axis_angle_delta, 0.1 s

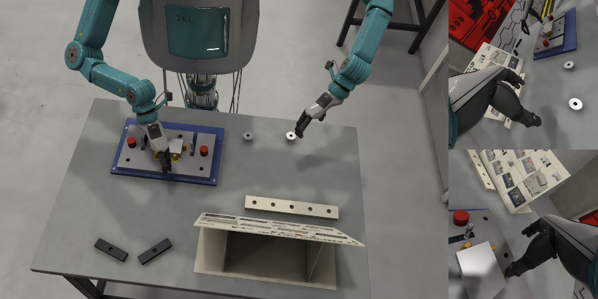R 468 -93 112, 0 0 -100, 91 41 0, 88, tips 15 -5 125, 21 96 127, 4 101 125. L 374 369 184, 1 1 -100, -63 77 0, 83, tips 15 2 125, 21 -95 126, 4 -96 125. Base. Camera 1126 83 1180, -54 1 -84, -3 100 4

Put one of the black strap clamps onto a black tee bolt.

right position: 3.6 -0.1 0.0; rotation: 0.00 0.00 1.00 2.0; gripper: 8.3; thumb: 0.1 0.2 0.0; index: 0.0 0.3 -0.1; middle: 0.0 -0.5 0.0
left position: 0.0 0.0 0.0; gripper: 8.2; thumb: 0.0 0.0 0.0; index: 0.0 0.0 0.0; middle: 0.0 0.0 0.0
base: 0.0 0.0 0.0
